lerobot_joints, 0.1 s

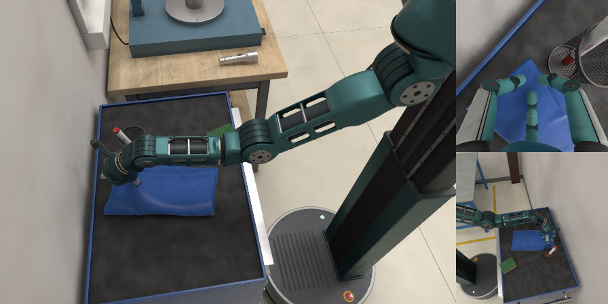R joints 4 49 46 -9 -47 156, 729 -118 46, 15 -42 -89, -97 -24 -5, 26, tips 0 -22 153, 18 10 152, -18 11 152. Torso joints 779. Camera 508 458 927, -9 -56 -82, -99 15 0
{"j1.pos": 3.9, "j2.pos": 49.3, "j3.pos": 46.3, "j4.pos": -9.5, "j5.pos": -46.9, "j6.pos": 156.5, "grip.pos": 18, "thumb_x.pos": 0.0, "thumb_y.pos": -21.6, "thumb_z.pos": 152.9, "index_x.pos": 18.1, "index_y.pos": 10.5, "index_z.pos": 152.1, "middle_x.pos": -18.5, "middle_y.pos": 10.7, "middle_z.pos": 152.0, "t1.pos": 778.8}

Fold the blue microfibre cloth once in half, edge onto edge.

{"j1.pos": 4.0, "j2.pos": 46.6, "j3.pos": 57.8, "j4.pos": -5.0, "j5.pos": -56.0, "j6.pos": 154.9, "grip.pos": 18, "thumb_x.pos": 0.0, "thumb_y.pos": -21.5, "thumb_z.pos": 152.9, "index_x.pos": 18.0, "index_y.pos": 11.0, "index_z.pos": 152.0, "middle_x.pos": -18.4, "middle_y.pos": 11.0, "middle_z.pos": 152.0, "t1.pos": 778.8}
